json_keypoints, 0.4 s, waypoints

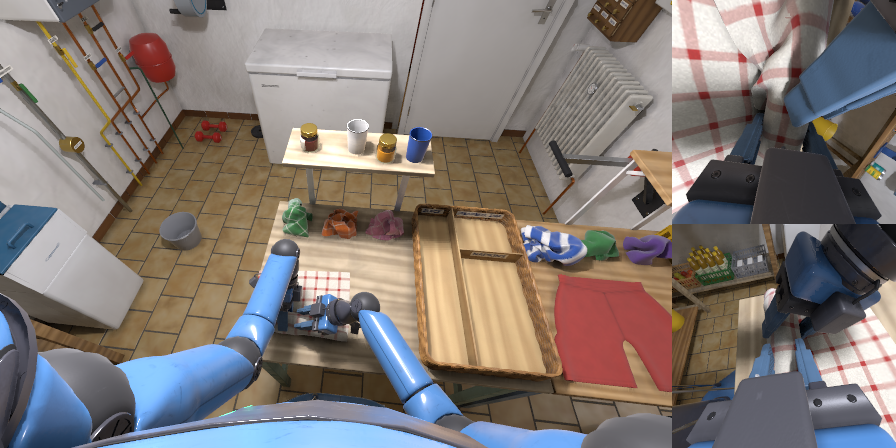R 364 133 69, 0 77 -64, 100 0 0, 32. L 367 186 36, -57 0 -82, -82 0 57, 56. Base. Head 6 54. Camera 103 7 918, 58 6 -81, 10 -99 0
{"right": {"points": [363.7, 41.3, 146.2, 337.4, 133.5, 69.4, 389.8, 133.5, 69.3]}, "left": {"points": [435.6, 186.1, 134.8, 336.3, 186.0, 57.6, 398.4, 186.0, 14.7]}, "base": [0.0, 0.0, 0.000], "head": [0.100, 0.946]}

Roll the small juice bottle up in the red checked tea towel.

{"right": {"points": [362.5, 41.7, 145.3, 340.9, 133.5, 67.9, 384.7, 133.4, 68.0]}, "left": {"points": [435.6, 186.1, 134.9, 338.6, 186.0, 56.1, 395.8, 185.9, 16.5]}, "base": [0.2, 0.4, 0.000]}
